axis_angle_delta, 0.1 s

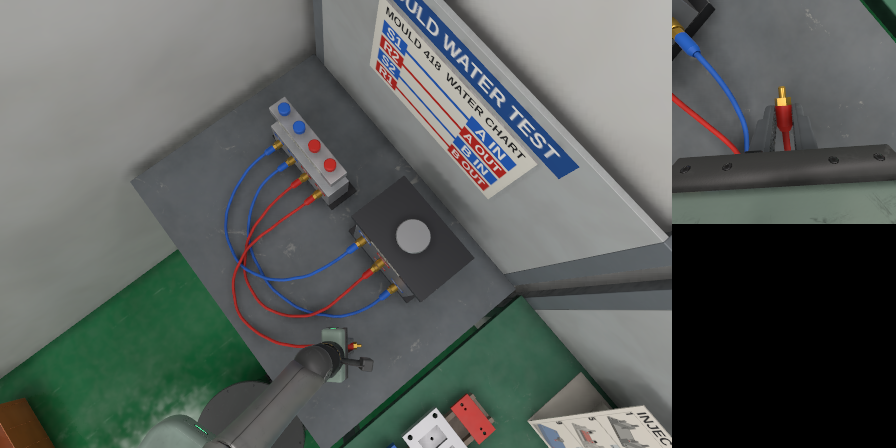R 523 -82 82, 26 -24 -93, -83 -55 -9, 17. Camera 579 -2 1137, 17 10 -98, 55 -84 1

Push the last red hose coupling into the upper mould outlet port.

position: 3.5 1.6 1.2; rotation: 0.03 -0.05 1.00 9.0; gripper: 0.0
